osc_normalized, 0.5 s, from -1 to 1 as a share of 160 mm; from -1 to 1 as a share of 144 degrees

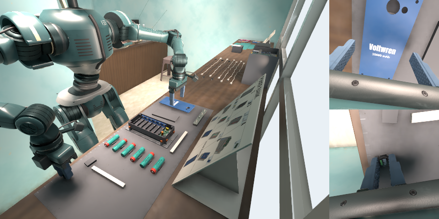R 337 -364 23, 0 0 -100, 99 17 0, 18. L 424 216 43, 0 0 -100, -4 -100 0, 100. Base. Camera 754 -465 462, -43 72 -54, 85 52 2

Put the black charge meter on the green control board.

[0.046, 0.098, 0.291, 0.000, 0.000, -0.001, 0.76, 0.000, 0.000, 0.000, 0.000, 0.000, 0.000, -0.81, 0.000, 0.000, 0.000]
